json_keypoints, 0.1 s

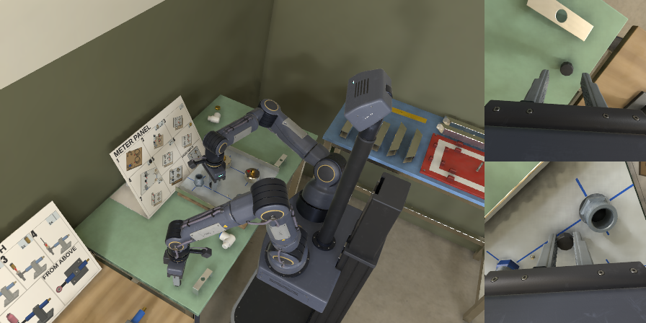R 444 45 78, 0 0 -100, 86 -52 0, 23. L 333 428 63, 1 0 -100, -38 93 0, 48. Base. Camera -79 997 1296, 28 -65 -70, -87 -48 10
{"right": {"points": [443.8, 45.1, 197.7, 425.4, 55.8, 77.6, 462.4, 33.5, 77.7]}, "left": {"points": [332.4, 428.3, 182.9, 320.2, 459.6, 62.8, 346.0, 396.9, 62.9]}, "base": [0.0, 0.0, 0.000]}

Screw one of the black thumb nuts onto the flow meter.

{"right": {"points": [444.3, 44.8, 196.0, 438.9, 52.9, 76.0, 449.2, 35.7, 76.0]}, "left": {"points": [332.4, 428.3, 182.9, 320.2, 459.7, 62.8, 345.9, 396.9, 63.0]}}
